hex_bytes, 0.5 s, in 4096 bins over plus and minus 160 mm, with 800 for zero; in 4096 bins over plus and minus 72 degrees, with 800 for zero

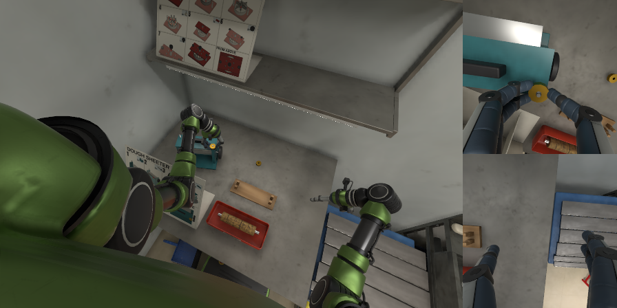R 426 805 261, 8 98 16, 96 -3 -27, 126, tips 0 -75 146, 12 74 147, -12 74 147. L -96 814 572, 0 100 0, 100 0 -6, 21, tips 0 19 145, 12 -19 146, -12 -19 146. Base. Head 26 57. Camera 1834, 0 84 54, 100 0 0

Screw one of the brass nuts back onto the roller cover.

8008008008008008000008008008008008008008008008007F88018037FD803A3FF3E800800800800800800800800800800800800800800
